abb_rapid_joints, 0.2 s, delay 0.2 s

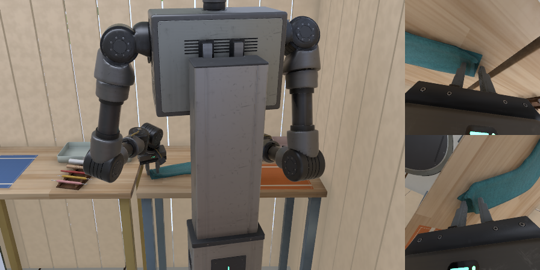R joints -26 0 -16 113 0 -66 59, 300 -132 831, 33 19 -92, 65 66 37, 26. L joints -3 15 -28 101 -12 -76 53, 409 187 827, 31 0 -95, -17 98 -5, 29. Torso joints 934. Base. Camera -1002 225 1600, 90 -16 -40, -18 -98 0
T_ROB_R: MoveAbsJ [-25.5,0.4,-15.7,112.7,0.0,-66.2,59.1], vmax, fine, tool0;
T_ROB_R: g_MoveTo 25.7;
T_ROB_L: MoveAbsJ [-2.7,15.0,-27.6,101.3,-11.7,-76.0,52.8], vmax, fine, tool0;
T_ROB_L: g_MoveTo 29.1;
Set_torso [933.8];
Set_base [0.0,0.0,0.0];

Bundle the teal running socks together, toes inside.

T_ROB_R: MoveAbsJ [-13.9,9.0,-34.0,111.0,21.5,-82.4,59.7], vmax, fine, tool0;
T_ROB_R: g_MoveTo 74.0;
T_ROB_L: MoveAbsJ [-4.6,3.0,-7.2,100.7,-26.6,-80.0,44.7], vmax, fine, tool0;
T_ROB_L: g_MoveTo 46.8;
Set_base [0.2,0.0,0.0];
